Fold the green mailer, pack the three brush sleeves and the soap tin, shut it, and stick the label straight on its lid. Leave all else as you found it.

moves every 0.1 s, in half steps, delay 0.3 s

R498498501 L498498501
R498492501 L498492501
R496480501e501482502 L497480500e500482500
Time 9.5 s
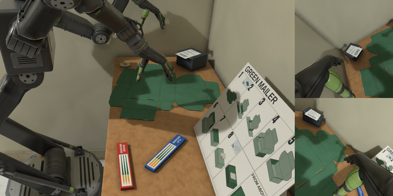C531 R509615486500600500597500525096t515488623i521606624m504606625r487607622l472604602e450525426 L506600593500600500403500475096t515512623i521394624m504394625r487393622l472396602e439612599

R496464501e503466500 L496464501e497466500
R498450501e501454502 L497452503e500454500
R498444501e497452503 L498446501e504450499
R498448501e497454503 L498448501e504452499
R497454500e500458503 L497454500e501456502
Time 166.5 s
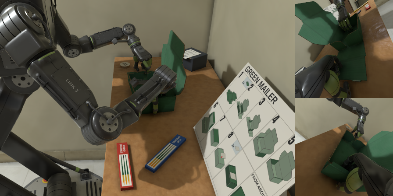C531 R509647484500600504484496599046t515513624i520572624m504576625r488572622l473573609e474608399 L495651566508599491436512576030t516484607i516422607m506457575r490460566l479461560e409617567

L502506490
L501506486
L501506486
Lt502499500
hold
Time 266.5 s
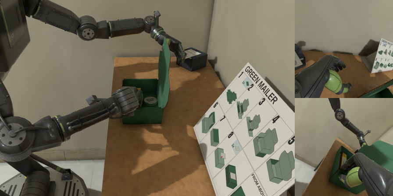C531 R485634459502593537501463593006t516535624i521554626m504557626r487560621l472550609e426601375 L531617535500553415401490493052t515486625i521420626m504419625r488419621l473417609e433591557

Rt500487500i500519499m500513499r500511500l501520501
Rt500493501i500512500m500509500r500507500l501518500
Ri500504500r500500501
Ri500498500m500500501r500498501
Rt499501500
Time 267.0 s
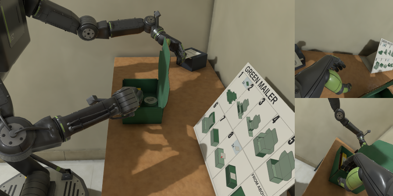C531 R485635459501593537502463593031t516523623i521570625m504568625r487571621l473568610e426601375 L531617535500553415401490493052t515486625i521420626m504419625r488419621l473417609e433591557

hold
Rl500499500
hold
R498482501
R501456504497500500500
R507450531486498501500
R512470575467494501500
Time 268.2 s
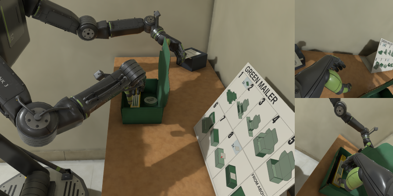C531 R488628472500599517499483599032t515523624i521570625m504570626r487570622l473572609e441595387 L531617535500553415401490493052t515486625i521420626m504419625r488419621l473417609e433591557

R496542495
R496522495
hold
R497514497498500501500m500501500
Rt501503500i500499500m500499500
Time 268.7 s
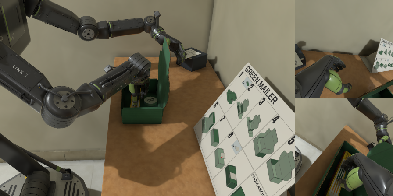C531 R491639482500600500497500600031t515523624i521570625m504569625r487570622l473572609e447595400 L531617535500553415401490493052t515486625i521420626m504419625r488419621l473417609e432592557

Rt501508499i500497500m500498500
Rt501514497i500494499m500497499 L493496485
Rt501515497i499493499 L483494463501500494500
Rt501507499i499495500m500499500 L473492457501500489500
Rt499489503i500503501m500503501 L463488471500500484500
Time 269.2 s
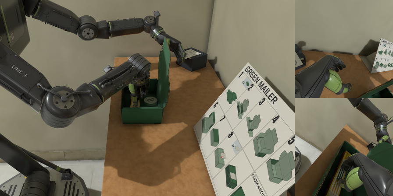C531 R491639482500600500497500600031t515523624i521570625m504569625r487570622l473572609e447595401 L530617535500553415401490493052t515486625i521420626m504419625r488419621l473417609e433591557

Ri500505501 L460488486500500484500
Rt499490502i500505501m500503501 L461492493502500483500
Rt499490501i500505501m500503500 L462494492500500484500t501502499
Rt499489501i500505501 L463498489500502487500
Rt499489501i500505501 L465500485499502493500t502504499
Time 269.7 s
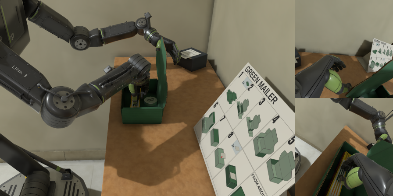C531 R491639483500600501497499600021t516532623i521567625m504568625r487570622l473572609e447595401 L523615528506553416400501493051t514485625i521420626m504419625r488419621l473417609e423604556

Rt499490502i500506502m500501501 L469502481499500496500
Rm500500501 L477502475498500501500t502506501
Rt500492502 L484500471499500508500
Ri501507501 L492500465500502513500t502507501
Rm500499500 L495498463497502513500t503507501
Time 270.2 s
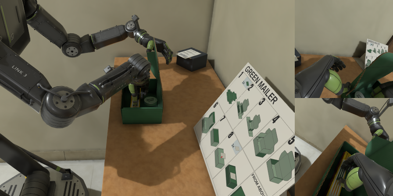C531 R491639483500600501497499600029t515525623i521568625m504571625r487570622l473572609e447595401 L514615526512553416401511493048t514483623i521420626m504419625r488419621l473417609e412613556

L500498462499500511500
Ri500505500 L504498463500500510500t503505500
L511496466499500508500
Rt499496500 L515498467499500506500t502501500
Ri500502500 L512498477501500504500t502499500
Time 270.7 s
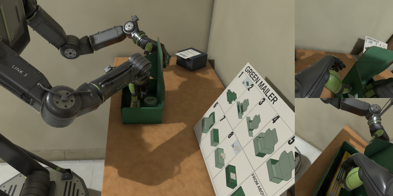C531 R491638483500600500497500600033t515522625i522571626m504570626r487570622l473572609e447595401 L512615518507553415400502494054t515489625i521420626m504419625r488419621l473417609e412614554

Rt499497500i500501500 L506498488t502498500
Ri500500501m500501500 Lt502497500
Rt499498501 Lt502497500
Ri499499501 Lt501497500
R497514493t499499501 L492498494t500499500i500505500m500505500r500505500l500504500
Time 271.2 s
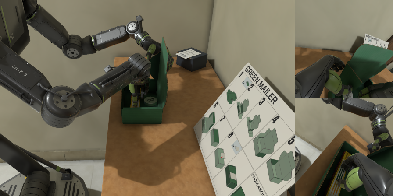C531 R491639483500600500497500600035t515521624i521573625m504569625r487570622l473572609e447595401 L515615512503553415400497494056t515491624i521420626m504419625r488419621l473417609e416612551

Rt499500500i500499500 L478498489
L481498487i500505500m500505500r500505500l500504500
Ri500498499 L499498486i500506500m500505500r500505500l500504500
Rt500501500 L511498486i500506500m500505500r500505500l500504500
Ri500497499 L515498490i500506500m500505500r500505500l500504500
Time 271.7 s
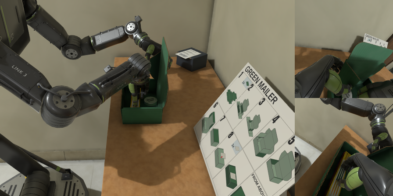C531 R491638483500600500497500600035t515521625i521572626m504570625r487570622l473572609e447595401 L513615511503553415400497494050t515489624i521424626m504423625r488423621l473420609e414613551

Rt500501500 L513498494i500506500m500505500r500504500l500504500
Rt500501500i500498500 L510498500i500506500m500505500r500504500l500504500e508490506
Rt500501500 L506500501t500499500i500506500m500505500r500504500l500504500e503492510
Rm500499500 Li500506500m500505500r500504500l500504500e502496506
Li500506500m500505500r500504500l500505500
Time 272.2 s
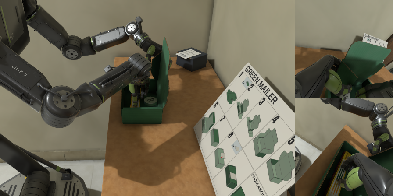C531 R491639482500600500497500600033t515523625i521570625m504570625r487570622l473572609e447595401 L515615508503553415400497494043t515490624i521432626m504430625r488430621l473426609e416612550

Rt500502500 Li500506500m500505500r500504500l500505500
Li500501499m500505500r500504500l500505500
Li500500499m500505500r500504500l500505500
Lm500505500r500504500l500505500
Rt500502500 L499498498m500503500r500504500l500506500
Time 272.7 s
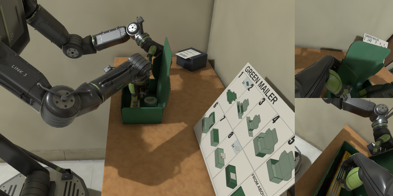C531 R491639482500600500497500600032t515523625i521569625m504570625r487570622l473572609e447595401 L515615508503553415400497494036t515491624i521440626m504438625r488436621l473433609e417611551

Lt501481498i500507498m500503498r500507500l500507500
Rt500503499 Lt502467494i499514495m500506496
Lt504459489i499519492m501510494
Ri500500501 L500498497t503472492m501510495r501507497
L500498500t501484495i499516494m501512496r500504498l500506500
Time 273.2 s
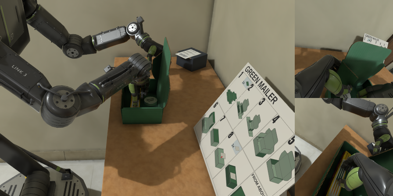C531 R491639482500600500497500600032t515523625i521570625m504570625r487570622l473572609e447595401 L515615508504553415400497494035t515491624i521440625m504442626r488442621l473440610e417611551

Ri500501500 Lt500491498i499514495m500511497r500501499
Rt500501500 Lt501486496i498515495l500506500
Rt500500501 Lt500488496i497512495
Rt500499501 Lt501487497i499511496m500509497l500501500
Ri500502501 L492500499t501495499i501504498m501503499l500499500
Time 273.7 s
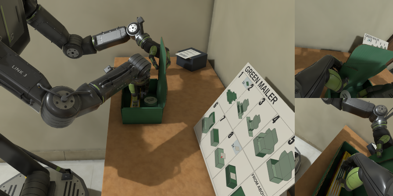C531 R491639483500600501497499600029t515525624i521568625m504570625r487570622l473572609e447595401 L516615508504553415400497494002t516468622i522450623m505450624r488448620l473448610e417611551

Rt499497501 L483500501t501500500i502498500m501498500r500499500l501498500
L478500505t501502500i502496500m501496500r500497500l501497500
Rt499497501 L479500512t501504499i501494500m500494499r500496500l501496500
Rt499496501 L491500528t500517501i501478501m500479501r500478501l501472498
Ri500502500 L506500539t500524501i501469500m500473499r499470500l503467497
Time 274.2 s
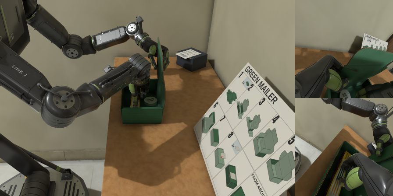C531 R491639482500600500497500600028t515526624i521569625m504570625r487570622l473572609e447595401 L514615508504553415400497494005t515469623i520450624m504449625r488447620l472448610e416612551

Rt500495501 L506500539t500523500i500471498m500476498r500476499l501476498
Rt500494501i500503500 L501500533t500510500i500488499m500489499r500491500l500492499
L499498537t500499500i499500501m500498501r500501500l498501501
Rt499493501 L502498540t500492501i500505502r500503501
L503498526t500491501m500502501
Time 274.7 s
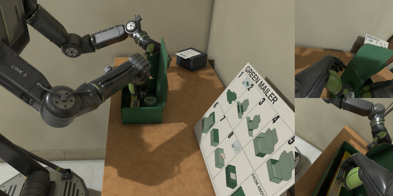C531 R491639482500600500497500600028t515526624i521569625m504570625r487570622l473572609e447595401 L513615516504553415400497494058t515493624i522419625m504421624r487418621l474416609e414612555

Lt500494500i500502500
Rt499492501m500501500
Ri500501501 L499498498
R497508493t499486500i500507501m500506500r500506500l500506500 L496498501502502499500t500495500i500506500m500506500r500506500l500505500
R494482492t499479499i500514500m500510500r500511500l500511500 L485496517509512492500t500490500i500510500m500505500r500510500l500511500
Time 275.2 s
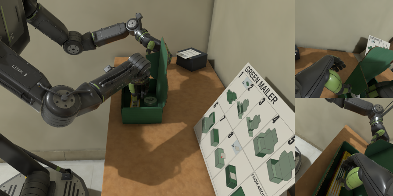C531 R491639483500600500497500600029t515525624i521570625m504569625r487570622l473572609e447595401 L514615523504553415400497494053t515488625i521420626m504419626r487419622l472417610e415610558

R492448491t499480499i500515500m500509500 L474492534517524486500i500505500m500505500r500505500
R494412479505508503500t500495500i500507500e510468468 L458488544526536479500t500496500i500505500m500505500r500505500l500503500
R493404454509516511500t500505500i500499500 L444488543534544475500t500497500m500505500l500501500
R501426412516532520500t501508501i500496500 L438490519535546474500t500493499i500506499m500502499
R511456377523544528500 L437494495535546474500t500498500i500501500m500502500
